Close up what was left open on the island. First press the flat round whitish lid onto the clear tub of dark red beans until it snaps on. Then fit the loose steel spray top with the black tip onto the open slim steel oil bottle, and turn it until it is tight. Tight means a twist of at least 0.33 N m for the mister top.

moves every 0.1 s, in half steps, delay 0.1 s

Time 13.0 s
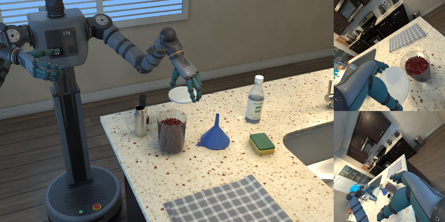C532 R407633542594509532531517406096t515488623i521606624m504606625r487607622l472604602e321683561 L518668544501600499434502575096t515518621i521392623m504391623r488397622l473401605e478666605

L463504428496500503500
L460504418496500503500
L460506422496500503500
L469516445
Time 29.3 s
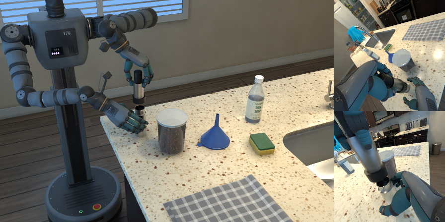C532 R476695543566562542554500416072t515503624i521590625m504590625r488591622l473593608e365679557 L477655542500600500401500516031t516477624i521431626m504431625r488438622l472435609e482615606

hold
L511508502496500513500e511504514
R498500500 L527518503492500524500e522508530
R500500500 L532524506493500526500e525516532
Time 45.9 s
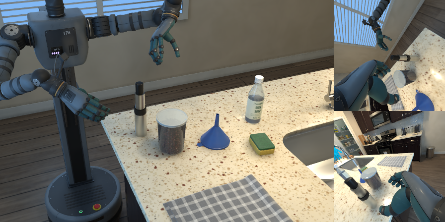C532 R445667522566562542554500416072t515503624i521590625m504591626r488591621l473591608e341666545 L504637559537584460584488552070t515496624i521411625m504410625r487410621l473411609e496626643

L498498502500500498500
hold
hold
hold
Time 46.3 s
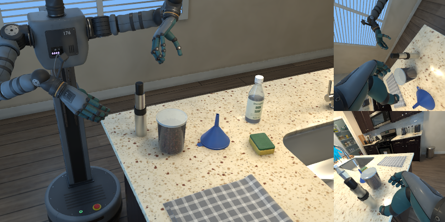C532 R445667522566562542554500416072t515503624i521590625m504591626r488591621l473591608e341666544 L505637560539582458584486552070t515496624i521411625m504410625r487410621l473412609e496626644

hold
hold
hold
hold
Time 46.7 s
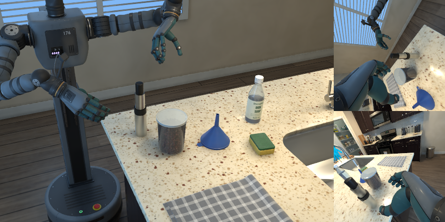C532 R445667522566562542554500416072t515503624i521590625m504591626r488591621l473591608e341666545 L505637560539582458584486552070t515496624i521411625m504410625r487410621l473412609e496626644

hold
hold
hold
hold
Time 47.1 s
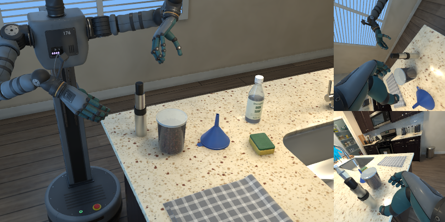C532 R445667522566562542554500416072t515503624i521590625m504591626r488591621l473591608e341666545 L505637560539582458584486552070t515496624i521411625m504410625r487410621l473412609e496626644

done
